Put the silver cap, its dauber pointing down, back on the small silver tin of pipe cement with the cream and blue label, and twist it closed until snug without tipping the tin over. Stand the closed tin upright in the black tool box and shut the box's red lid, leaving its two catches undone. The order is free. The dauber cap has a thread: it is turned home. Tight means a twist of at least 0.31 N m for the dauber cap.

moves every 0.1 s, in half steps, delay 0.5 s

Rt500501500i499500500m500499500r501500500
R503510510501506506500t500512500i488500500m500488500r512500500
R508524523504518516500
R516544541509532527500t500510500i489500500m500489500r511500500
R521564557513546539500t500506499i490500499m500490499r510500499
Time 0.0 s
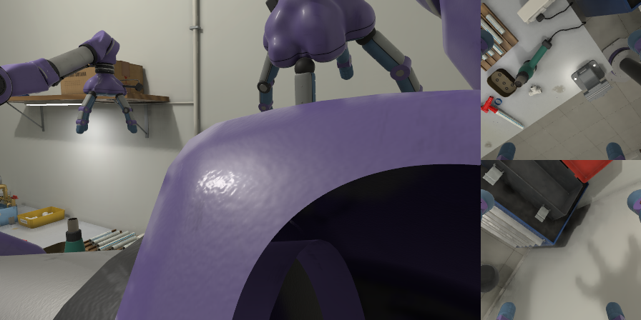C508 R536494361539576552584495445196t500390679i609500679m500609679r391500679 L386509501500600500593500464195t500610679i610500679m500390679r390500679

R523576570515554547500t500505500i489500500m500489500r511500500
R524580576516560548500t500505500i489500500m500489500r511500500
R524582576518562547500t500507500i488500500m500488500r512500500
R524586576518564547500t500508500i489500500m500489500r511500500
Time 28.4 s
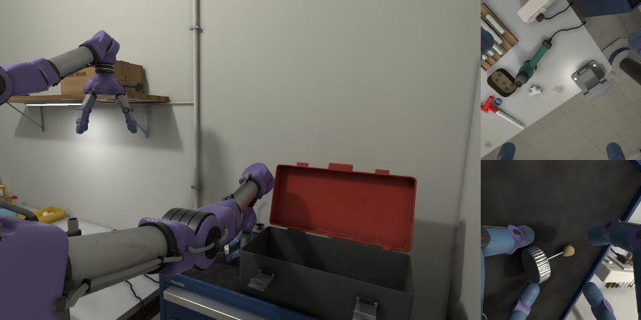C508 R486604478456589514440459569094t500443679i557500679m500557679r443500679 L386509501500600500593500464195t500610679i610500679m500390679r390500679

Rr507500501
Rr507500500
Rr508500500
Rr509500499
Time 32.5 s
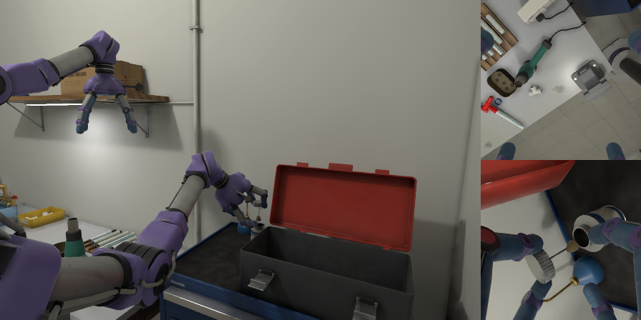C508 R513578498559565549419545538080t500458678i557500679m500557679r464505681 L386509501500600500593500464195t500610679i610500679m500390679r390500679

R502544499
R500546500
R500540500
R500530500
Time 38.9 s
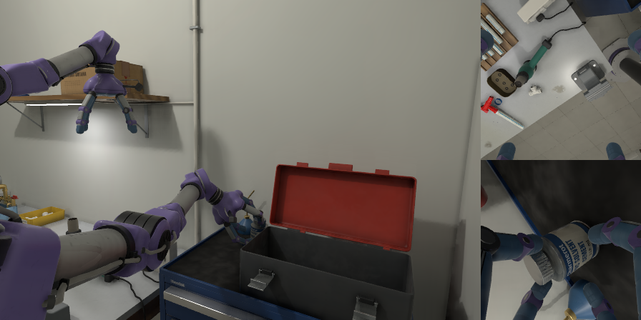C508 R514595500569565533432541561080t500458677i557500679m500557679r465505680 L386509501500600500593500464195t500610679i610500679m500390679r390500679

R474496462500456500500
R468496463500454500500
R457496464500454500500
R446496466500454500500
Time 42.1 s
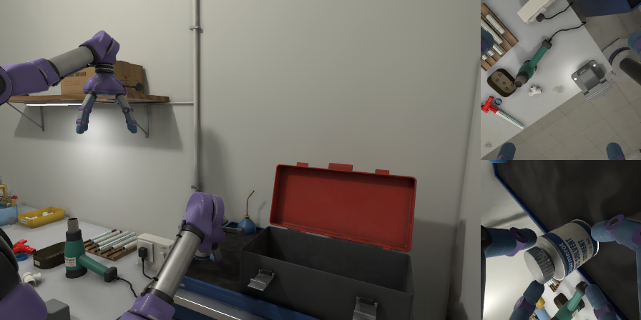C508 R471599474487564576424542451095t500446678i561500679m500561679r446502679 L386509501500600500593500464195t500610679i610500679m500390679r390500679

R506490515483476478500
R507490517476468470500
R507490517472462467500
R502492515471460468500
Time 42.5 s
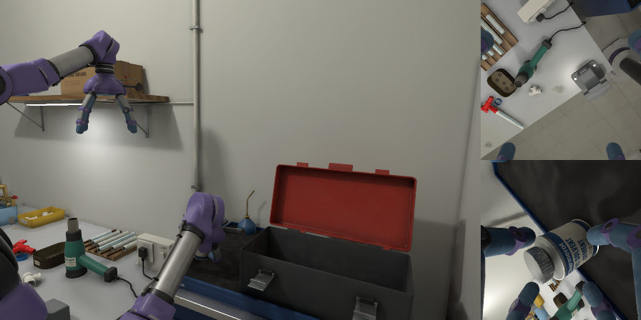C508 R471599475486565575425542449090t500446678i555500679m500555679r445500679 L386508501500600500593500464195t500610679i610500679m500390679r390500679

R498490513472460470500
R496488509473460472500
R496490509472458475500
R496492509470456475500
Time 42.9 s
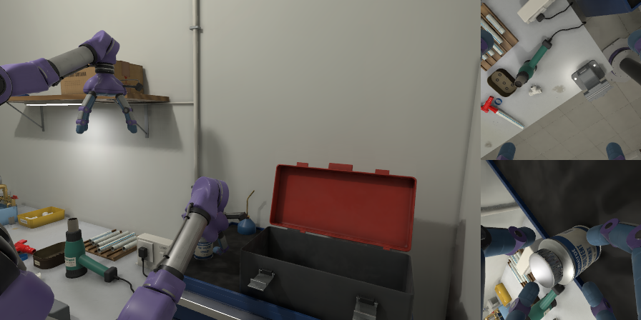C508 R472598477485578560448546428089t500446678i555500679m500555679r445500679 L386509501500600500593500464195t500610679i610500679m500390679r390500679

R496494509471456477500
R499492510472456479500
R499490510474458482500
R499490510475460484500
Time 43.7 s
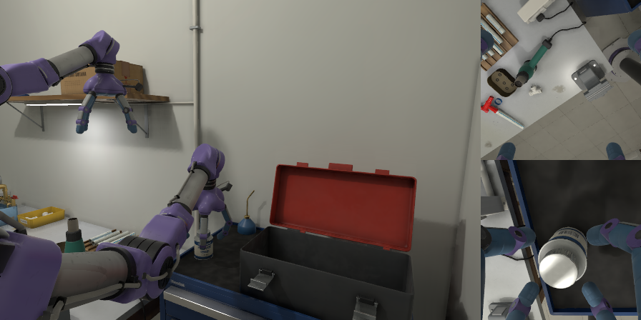C508 R471595480494599515517516403089t500446678i555500679m500555679r445500679 L386509501500600500593500464195t500610679i610500679m500390679r390500679

hold
hold
R501500502t500504501i494500500m500495500r506500500
R504500503
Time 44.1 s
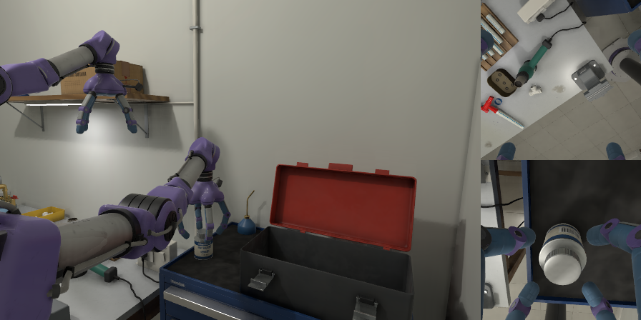C508 R471593481499600500539500408089t500446678i555500679m500555679r445500679 L386509501500600500593500464195t500610679i610500679m500390679r390500679

R504500503t500504501m500495500r506500500
Rt500506500i494500500m500495500r506500500
Rt500506500i494500500m500495500r506500500
Rt500506500m500495500r506500500
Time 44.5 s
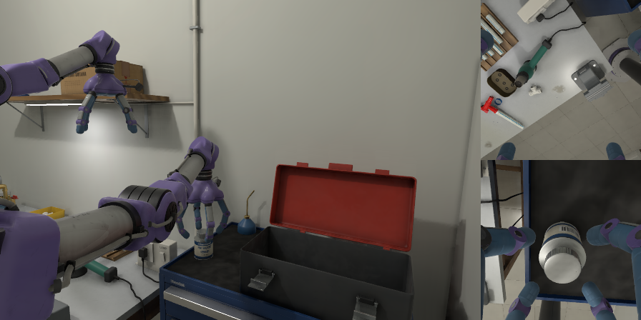C508 R471593481500600500540500408086t500448679i552500679m500553679r447500679 L386509501500600500593500464195t500610679i610500679m500390679r390500679

Rt500506500i494500500m500495500r506500500
Rt500506500i494500500m500495500r506500500
Rt500506500i494500500m500495500r506500500
Rt500506500i494500500m500495500r506500500
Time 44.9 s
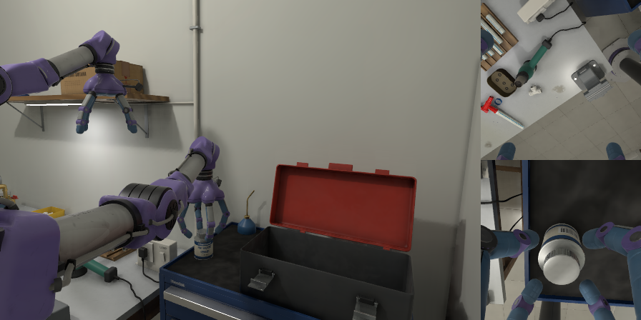C508 R471593481500600500540500408074t500454679i546500679m500548679r453500679 L386509501500600500593500464195t500610679i610500679m500390679r390500679

Rt500506500i494500500m500495500r506500500
Rt500506500i494500500m500495500r506500500
Rt500506500i494500500m500495500r506500500
Rt500506500i494500500m500495500r506500500
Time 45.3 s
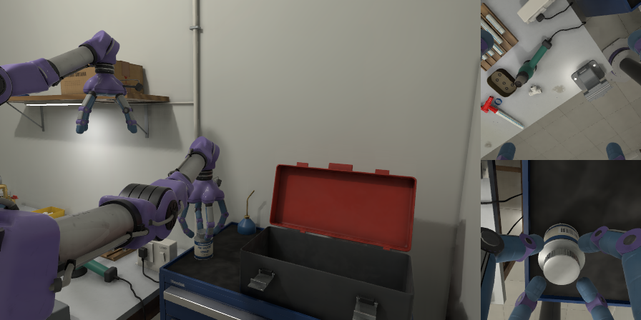C508 R471593481500600500540500408060t500462679i539500679m500541679r461500679 L386509501500600500593500464195t500610679i610500679m500390679r390500679

Rt500506500i494500500m500494500r506500500
Rt500506499i494500499m500494499r501500499
Rt500502499i498500499m500499499r503500499
Rt500509495i486500493m500487494r515500493
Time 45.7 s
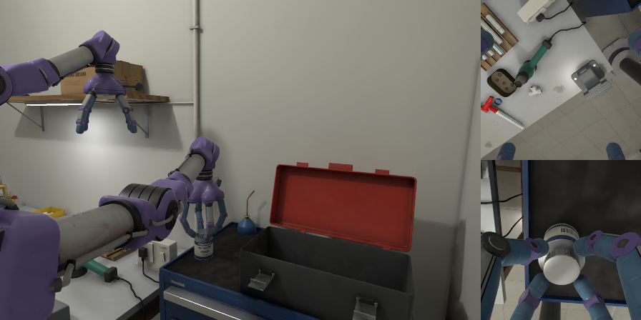C508 R471593481500600500540500408049t500468679i533500679m500536679r467500679 L386509501500600500593500464195t500610679i610500679m500390679r390500679

Rt500515492i478500488m500478489r525500488
Rt500516492i476500488m500476489r525500487
Rm500477489
R500502500 L490506506500498504500t500488500i488500500m500512500r512500500
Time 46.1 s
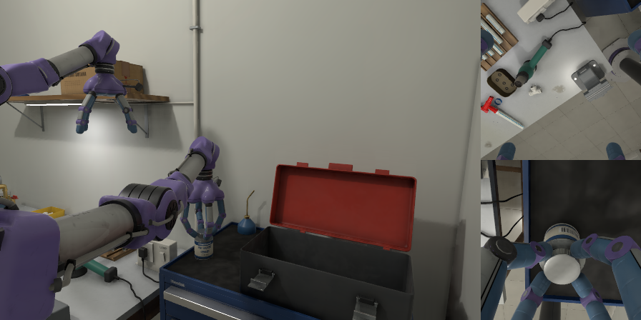C508 R471593481500600500540500408041t500473680i530500680m500533679r469500680 L386509501500600500593500464195t500610679i610500679m500390679r390500679

R500506500 L469520515502494512500
R500510500r524501488 L443534525505488525500t500489500i489500500m500511500r511500500
R500514500t500515492i476501487m500476488r525501487 L417542535506484536500t500493500i489500500m500511500r511500500
R500516500500508500500t500517491i473501485m500473486r528501485 L400544538506480543500t500495500i489500500m500511500r511500500
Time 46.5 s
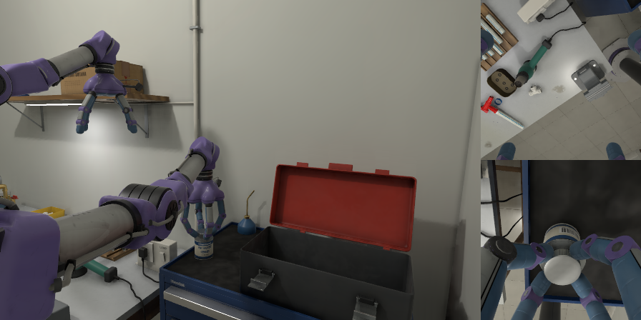C508 R471593481500600500540500408038t500474678i528500679m500532678r471500679 L386509501500600500593500464195t500610679i610500679m500390679r390500679

R500516500500526500500t500519489i470501483m500470484r531501482 L391542539505480545500t500495500i489500500m500511500r511500500
R500516500498548501500t500520489i469501482m500468483r532500481 L386536534506480547500t500494500i489500500m500511500r511500500
R500514500498570501500 L383528529506480547500t500493500i489500500m500511500r511500500
R499514498500582500500m499469483r532500482 L383520525505480550500t500492500i489500500m500511500r511500500
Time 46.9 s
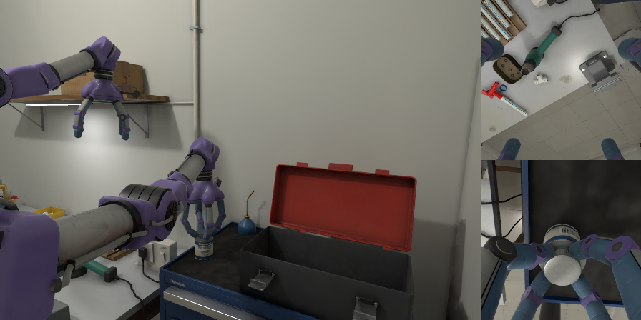C508 R471593481500600500540500408038t500475678i528500679m500532678r471500679 L374515506484599502595516472172t500596679i596500679m500404679r404500679

R499514498500586500500 L385512519504482553500t500491500i490500500m500510500r510500500
R497514499498588501500 L389502514503482554500t500491500i495500500m500505500r505500500
R497514499498588501500 L396496510503484554500t500491500i496500500m500504500r504500500
R497514499498588501500 L404492508503484554500t500492500
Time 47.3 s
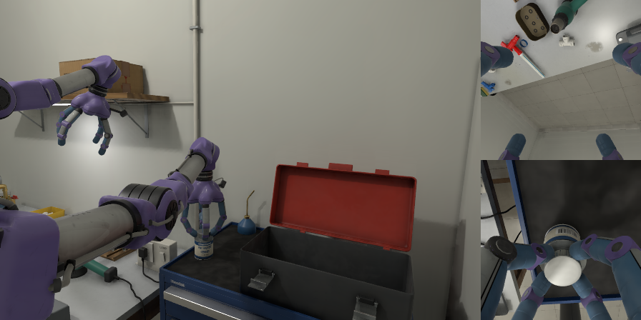C508 R471594481500600500501500400037t500475678i528499678m501532678r472500678 L346522513450586501586550489148t500587679i580500679m500420679r420500679

R499514498500588500500 L412484503503486554500t500498500i490500499m500510499r510500499
R497514499500588500500 L423476502501488555500t500497500i499500500m500501500r501500500
R497514499498586501500 L433472499500488553500t500494499i491500499m500509499r509500499
R498514501498586501500 L446470498500490553500t500498499i504500500m500496500r496500500
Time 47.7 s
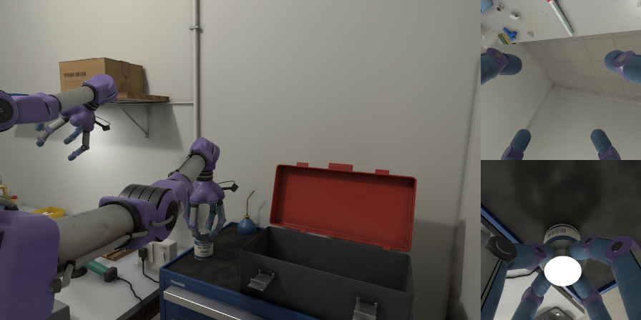C508 R471594481500600500448500415037t500475678i528499678m501532678r472500678 L325522515425566495566575499131t500578679i573500679m500427679r427500679

R498514501498588501500i469503482m498469483 L458466498498492554500
R499514498500588500500 L472462500498492554500t500502500
R499514498500588500500 L482464501498494554500
R499514498498588501500 L496464500498494554500
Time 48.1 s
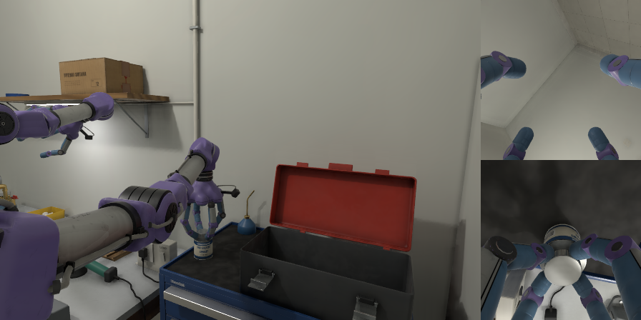C508 R471594481500600500408500462037t500475678i528499678m501532678r472500678 L307517515407534488534594505121t500572679i568500679m500432679r432500679

R499514498498588501500 L509460500498496554500
R500514500498586501500 L523470503496498555500
R500514500498586501500 L532470505496500555500
R502514499498588501500 L547472506496500555500
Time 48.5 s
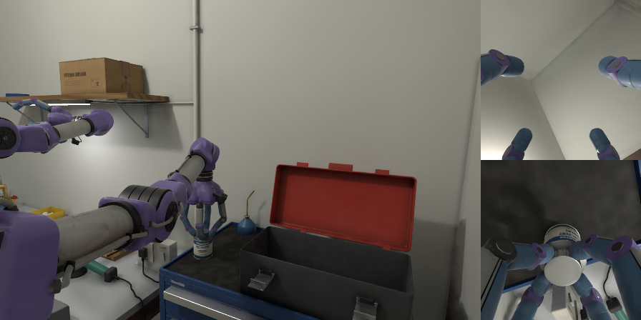C508 R471594481500600501405500532037t500475678i528500678m500532678r472500678 L300506515402492482491600505123t500572678i571500679m500429679r429500679

R500514500497588499500 L558480509495502553500
R502514499497588499500i469503482r531502482 L570488506495502553500
R501514497500588500500 L581488505498504554500
R502514499500588500500 L589502507498506554500
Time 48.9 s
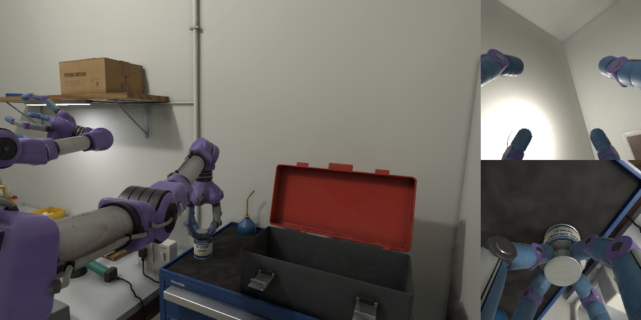C508 R471594481500600501436499577037t500475678i528500678m500532678r472500678 L304499515410460481459591504123t500572678i571500679m500429679r429500679

R501514497498588501500 L598508507495506553500
R503514498498588501500 L608516504495508553500
R503514498498586501500 L613526501495508553500
R503514496498586501500 L614534498497510552500
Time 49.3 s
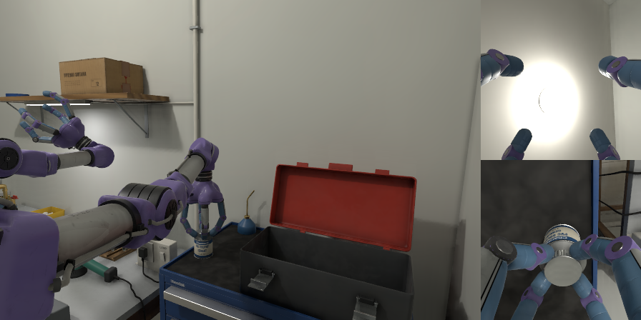C508 R471594481500600501495499600037t500475678i528500678m500532678r472500678 L319494516431429484428569503123t500572678i571500679m500429679r429500679

R501514497498588501500 L614542495498510549500
R501514497498588501500 L612550492498510549500
R503514496498588501500 L610556488499510547500
R503514496498588501500 L605560487499512544500
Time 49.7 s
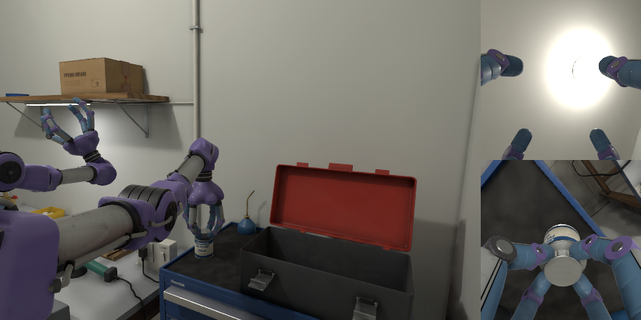C508 R471594481500600501555499584037t500475678i528500678m500532678r472500678 L342496517462408490408538507123t500572678i571500679m500429679r429500679

R501514497498588501500t500519490i469504482m498468482 L603566483499512544500
R501514497498588501500 L599572481498512542500
R501514497500588500500 L596576478498512542500
R499514498500578500500 L589580475498510542500
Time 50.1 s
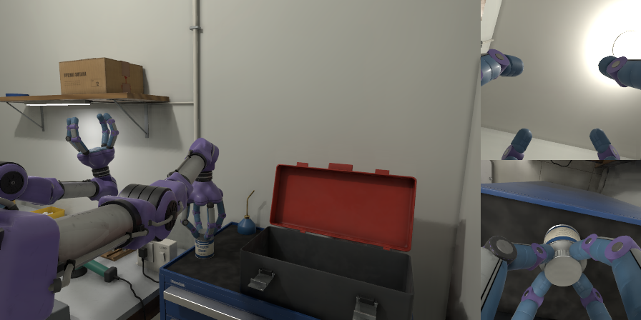C508 R471594481500600501594500535037t500475678i528500678m500532678r472500678 L367505515494400493401505514123t500572678i571500679m500429679r429500679

R499514498498560501500 L583584472500510541500
R499514498498538501500t500518490i469505482r531501483 L577588470499512539500
R499514498500518500500 L574594468499514539500
R499514498 L561584470501512534500
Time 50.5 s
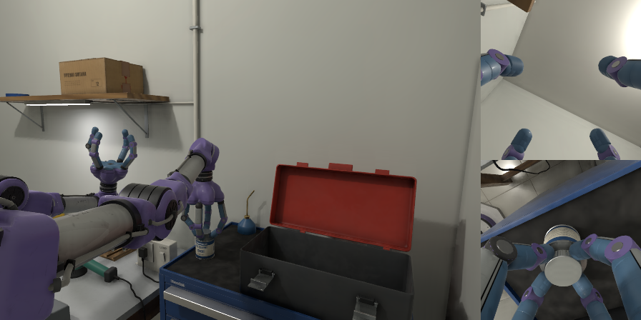C508 R471594481500600500596500472037t500476678i528500678m500532678r472501678 L390520511523403493406476524123t500572678i571500679m500429679r429500679

L545568477501508527500
L526546485501504518500
L510520494500502509500
hold
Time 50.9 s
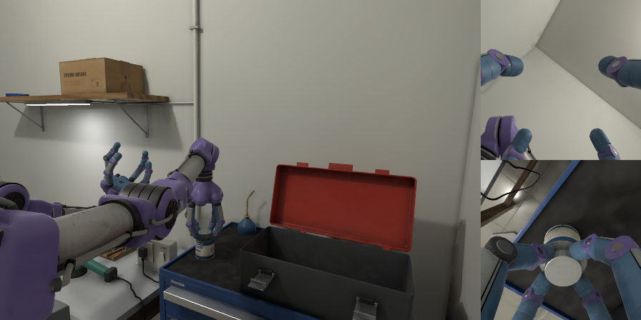C508 R471594481501600500583500445037t500476678i528500678m500533678r472501678 L408539505549413491419451532123t500572678i571500679m500429679r429500679

Ri469506482
hold
R499512498
R499504498
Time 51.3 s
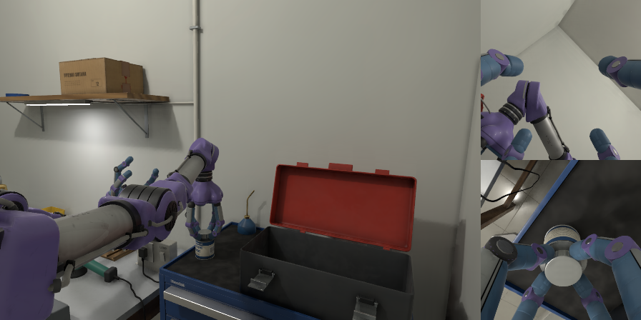C508 R471594481501600500583500445037t500476678i528500678m500533678r472501678 L414550501560421489428441535123t500572678i571500679m500429679r429500679

R499492498
R498466501501494502500
R497440504501482502500
R494438506502452499500
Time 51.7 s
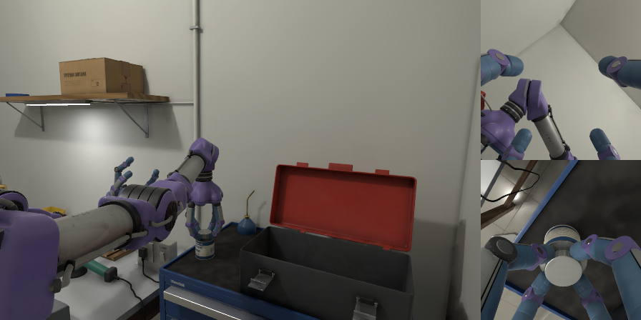C508 R471594481501600500583500445037t500476678i528500678m500533678r472501678 L414549501560421489428440535123t500572678i571500679m500429679r429500679

R490450506503422498500m501467481r532504481
R488460507503408498500
R490462506503406498500t500517491i469503482m502467481
R487464505503404498500
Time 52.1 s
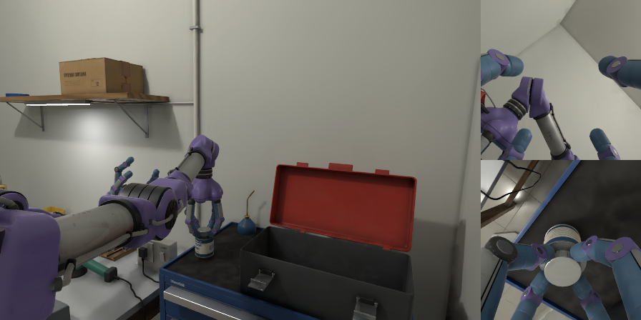C508 R471586481500600501589500453037t500476678i527502678m498533678r471499679 L414550501560421489428440535123t500572678i571500679m500429679r429500679

R485466506503404498500
R486466508503406498500i469502482r532505481
R488466507505406497500
R487464505504406495500
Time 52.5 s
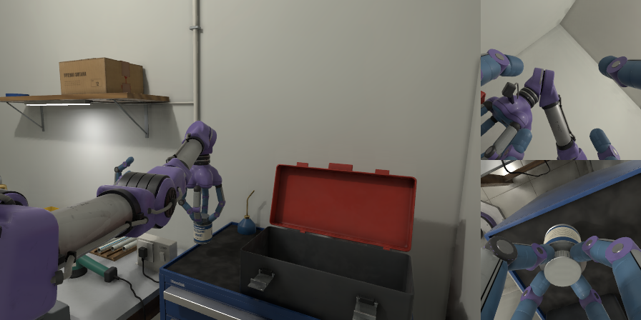C508 R468578483500600503598499518037t500476678i527502678m498533678r471499679 L414550501560421489428440535123t500572678i571500679m500429679r429500679

R487464505504406495500
R487464505506406494500
R489466504506406494500
R487466505505406493500
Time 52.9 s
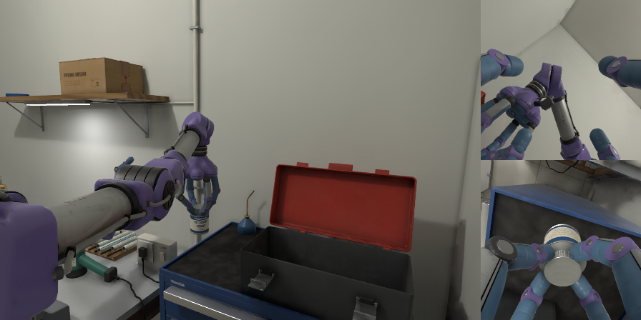C508 R466571484499600506570496572037t500476678i527501678m499533678r471500679 L414550501560421489428440535123t500572678i571500679m500429679r429500679

R487466505505406493500m502466481r533506481
R487466505508406493500
R489464504509408492500
R488464502508408491500
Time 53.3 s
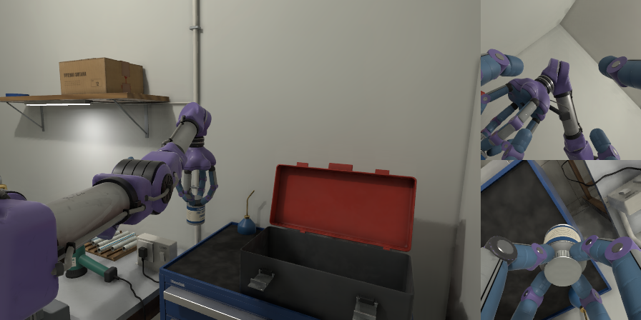C508 R463564485498600509507491599037t500476678i527501678m499533678r471500679 L414550501560421489428440535123t500572678i571500679m500429679r429500679

R486464503508406491500
R487466505509406488500
R489466504510406490500
R486464503512408489500
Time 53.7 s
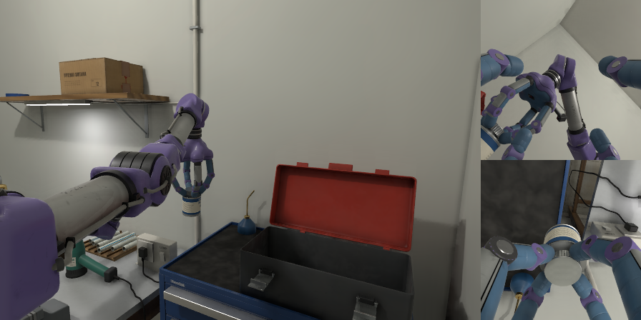C508 R460557486496599512442488580037t500476678i528500678m500533678r471501679 L414550501560421489428440535123t500572678i571500679m500429679r429500679

R488464502512408489500
R486466503513408486500
R488466502514408485500t500516492i469504482m500466480
R488466502514408485500
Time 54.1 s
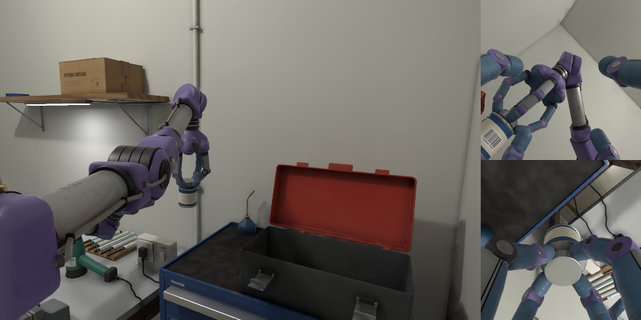C508 R457550487494599516403491523037t500476678i528500678m500533678r471501679 L414550501560421489428440535123t500572678i571500679m500429679r429500679

R486466503515408487500
R486464503515408487500
R488466502516408484500 L503500498
R488466502519410485500 L518498495
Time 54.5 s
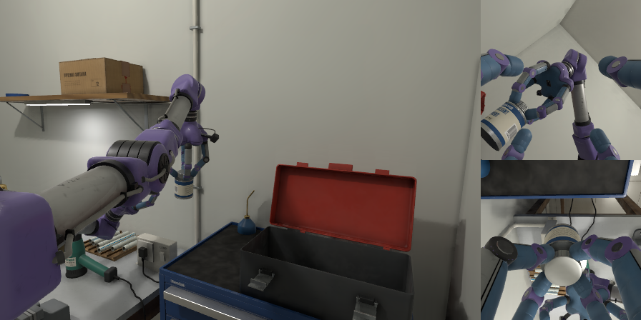C508 R455542488492598520410501457037t500476678i528500678m500533678r471501679 L414550501560421489428440535123t500572678i571500679m500429679r429500679

R488466502521410484500 L536494491
R488466500521410484500 L560490485
R488468500521414484500 L576488480
R491474500518428487500 L584482478
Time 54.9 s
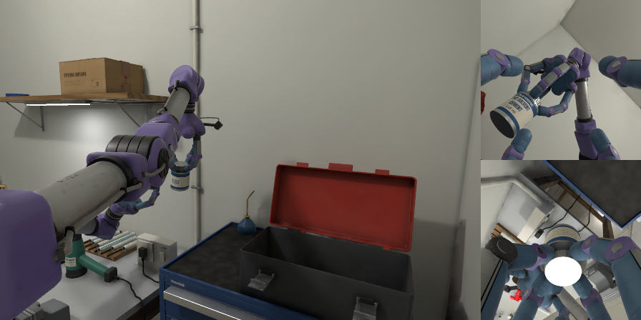C508 R451535489487596524458516411037t500476678i528500678m500533678r471501679 L415550501560421489428440535123t500572678i571500679m500429679r429500679

R496480500513448490500 L581476480
R497488499507472496500 L569472484
L553474488
L536482494
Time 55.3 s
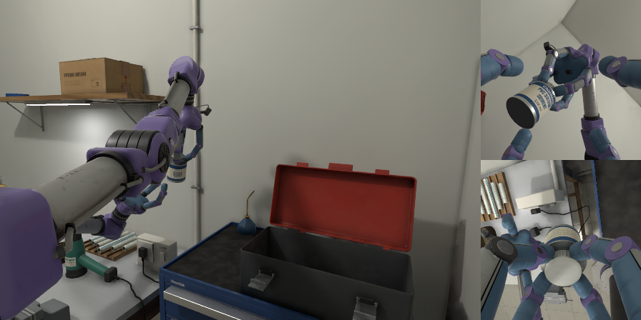C508 R448528489482594528523531408037t500476678i528500678m500533678r471501679 L426548498560421488428440535123t500572678i571500679m500429679r429500679

L521490497
L511494499
hold
Rt500515492i469505482r533504481 L500500500
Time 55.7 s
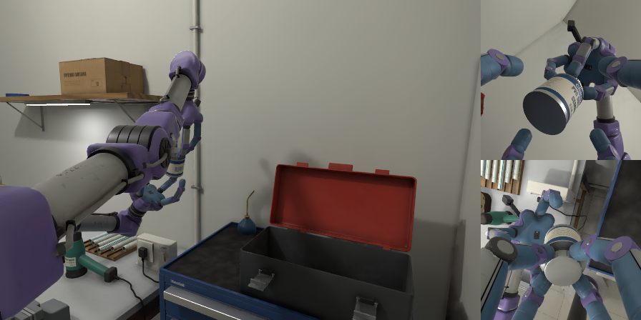C508 R448526489479593529546535419037t500476678i528500678m500533678r471501679 L441542494560421488428441535123t500572678i571500679m500429679r429500679

hold
hold
Lt500495500i495500500m500505500r505500500
hold
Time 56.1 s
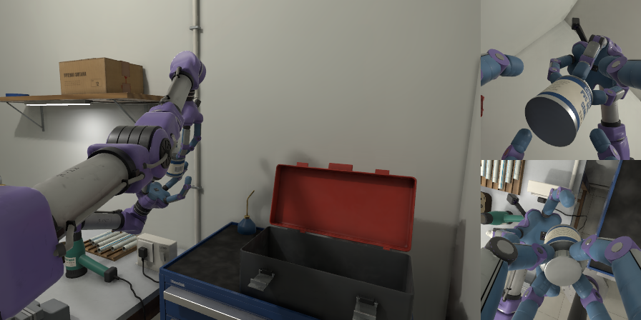C508 R448526489479593529546535419037t500476678i528500678m500533678r471501679 L444541494560421489428440535123t500572678i571500679m500429679r429500679

Lt500495500i495500500m500505500r505500500
Lt500495500i495500500m500505500r505500500
Lt500495500i495500500m500505500r505500500
Lt500495500i495500500m500505500r505500500
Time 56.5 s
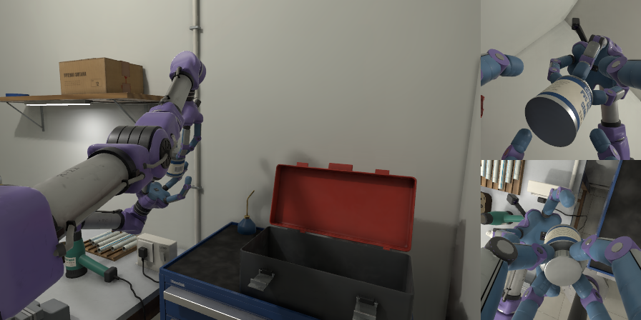C508 R448526489479593529546535418037t500476678i528500678m500533678r471501679 L444541494560421489428440535120t500570679i569500679m500431679r431500679

Lt500495500i495500500m500505500r505500500
Lt500496500i495500500m500505500r505500500
Lt500495500i495500500m500505500r505500500
Lt500496500i495500500m500505500r505500500
